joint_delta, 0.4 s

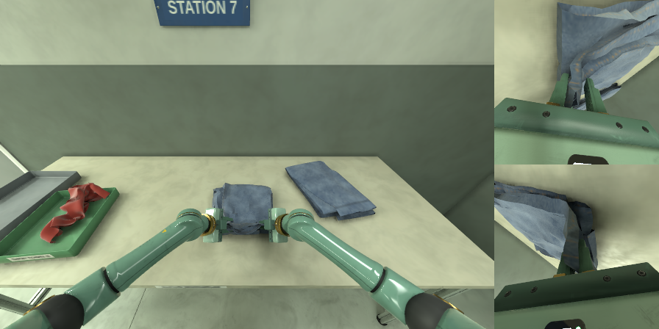R joints 32 25 -50 92 51 -58 -37, 512 -62 860, 48 47 -74, -84 0 -54, 7. L joints 31 27 -49 92 53 -57 -39, 511 72 859, 47 -48 -74, 84 1 54, 29. Torso joints 399. Base. Head 0 37. Camera 132 0 1450, 80 0 -60, 0 -100 0

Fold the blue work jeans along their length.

R560489491453643406516498 L560498490437694454452500 B500500500 E500501
